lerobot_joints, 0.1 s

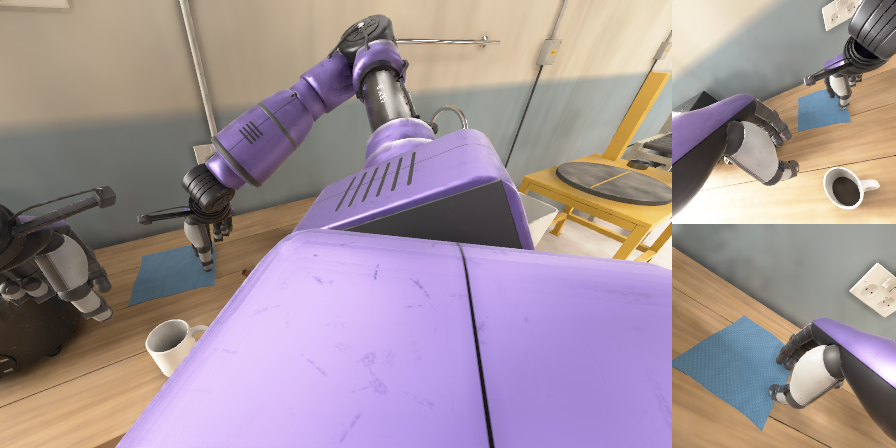R joints -26 118 9 127 51 -60 117, 656 -610 878, 8 7 -99, 71 -71 1, 52, tips 27 43 218, 41 121 220, 11 121 219, -17 70 115, -37 68 104. L joints 101 -5 -85 94 62 -77 74, 621 -305 1032, -4 -9 -99, -87 49 -1, 52, tips 26 -43 217, 41 -121 220, 11 -121 219, -17 -70 115, -37 -68 104. Torso joints 399. Camera 85 -85 1454, 22 -80 -56, -96 -28 1
{"right_j1.pos": -25.8, "right_j2.pos": 118.0, "right_j3.pos": 9.3, "right_j4.pos": 127.3, "right_j5.pos": 51.5, "right_j6.pos": -60.2, "right_j7.pos": 116.8, "right_grip.pos": 31, "right_thumb_x.pos": 26.5, "right_thumb_y.pos": 42.8, "right_thumb_z.pos": 217.8, "right_index_x.pos": 41.3, "right_index_y.pos": 121.2, "right_index_z.pos": 219.9, "right_middle_x.pos": 10.6, "right_middle_y.pos": 121.4, "right_middle_z.pos": 219.1, "right_ring_x.pos": -17.1, "right_ring_y.pos": 70.2, "right_ring_z.pos": 115.5, "right_little_x.pos": -36.9, "right_little_y.pos": 67.8, "right_little_z.pos": 104.2, "left_j1.pos": 100.9, "left_j2.pos": -4.5, "left_j3.pos": -85.0, "left_j4.pos": 93.7, "left_j5.pos": 62.3, "left_j6.pos": -76.6, "left_j7.pos": 74.4, "left_grip.pos": 31, "left_thumb_x.pos": 26.5, "left_thumb_y.pos": -42.6, "left_thumb_z.pos": 217.5, "left_index_x.pos": 41.3, "left_index_y.pos": -120.7, "left_index_z.pos": 219.7, "left_middle_x.pos": 10.6, "left_middle_y.pos": -121.4, "left_middle_z.pos": 219.1, "left_ring_x.pos": -17.2, "left_ring_y.pos": -70.4, "left_ring_z.pos": 115.2, "left_little_x.pos": -37.5, "left_little_y.pos": -68.3, "left_little_z.pos": 104.1, "t1.pos": 398.8}

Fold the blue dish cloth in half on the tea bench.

{"right_j1.pos": -26.2, "right_j2.pos": 117.9, "right_j3.pos": 9.3, "right_j4.pos": 127.3, "right_j5.pos": 51.1, "right_j6.pos": -60.2, "right_j7.pos": 117.0, "right_grip.pos": 31, "right_thumb_x.pos": 26.6, "right_thumb_y.pos": 42.8, "right_thumb_z.pos": 217.8, "right_index_x.pos": 41.3, "right_index_y.pos": 121.4, "right_index_z.pos": 219.9, "right_middle_x.pos": 10.5, "right_middle_y.pos": 121.5, "right_middle_z.pos": 219.2, "right_ring_x.pos": -17.3, "right_ring_y.pos": 70.5, "right_ring_z.pos": 115.2, "right_little_x.pos": -36.4, "right_little_y.pos": 67.8, "right_little_z.pos": 104.2, "left_j1.pos": 100.9, "left_j2.pos": -4.5, "left_j3.pos": -85.0, "left_j4.pos": 93.7, "left_j5.pos": 62.3, "left_j6.pos": -76.6, "left_j7.pos": 74.4, "left_grip.pos": 31, "left_thumb_x.pos": 26.7, "left_thumb_y.pos": -42.6, "left_thumb_z.pos": 217.8, "left_index_x.pos": 41.3, "left_index_y.pos": -120.5, "left_index_z.pos": 219.9, "left_middle_x.pos": 10.6, "left_middle_y.pos": -121.6, "left_middle_z.pos": 219.1, "left_ring_x.pos": -17.3, "left_ring_y.pos": -70.5, "left_ring_z.pos": 115.3, "left_little_x.pos": -37.4, "left_little_y.pos": -68.7, "left_little_z.pos": 104.3, "t1.pos": 398.7}
